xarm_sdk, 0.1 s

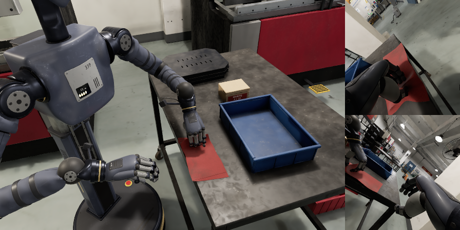R 436 -109 995, 44 38 -82, 58 57 58, 36, tips 15 21 125, 21 72 125, 4 72 125, -12 73 121, -27 75 109. L 414 195 864, 1 -1 -100, -73 68 -2, 12, tips 15 -30 122, 20 -58 122, 4 -57 123, -12 -61 122, -28 -89 109. Camera 810 -461 1616, -46 64 -61, 84 54 -8
right.set_servo_cartesian([436.3, -108.8, 995.4, 144.8, 1.8, 133.3])
right.set_gripper_position(320)
right.move_thumb(15.3, 21.1, 124.6)
right.move_index(21.4, 72.2, 125.0)
right.move_middle(4.1, 72.3, 125.2)
right.move_ring(-12.5, 72.9, 121.4)
right.move_little(-27.5, 75.2, 108.9)
left.set_servo_cartesian([414.5, 195.1, 864.3, -179.1, -0.3, -132.9])
left.set_gripper_position(106)
left.move_thumb(15.5, -30.5, 121.7)
left.move_index(20.4, -58.1, 122.5)
left.move_middle(3.8, -56.9, 123.0)
left.move_ring(-12.1, -61.2, 121.7)
left.move_little(-27.8, -89.0, 109.0)

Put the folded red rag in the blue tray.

right.set_servo_cartesian([437.3, -109.0, 994.7, 144.9, 1.7, 133.2])
right.set_gripper_position(321)
right.move_thumb(15.1, 21.5, 123.9)
right.move_index(21.4, 72.2, 125.1)
right.move_middle(4.1, 72.9, 125.2)
right.move_little(-27.4, 75.3, 108.9)
left.set_servo_cartesian([415.2, 194.2, 860.7, -178.8, -0.5, -132.9])
left.set_gripper_position(0)
left.move_thumb(16.8, -41.9, 119.1)
left.move_index(20.4, -49.1, 120.5)
left.move_middle(4.8, -47.9, 122.0)
left.move_ring(-12.1, -53.2, 121.7)
left.move_little(-27.8, -87.0, 109.1)
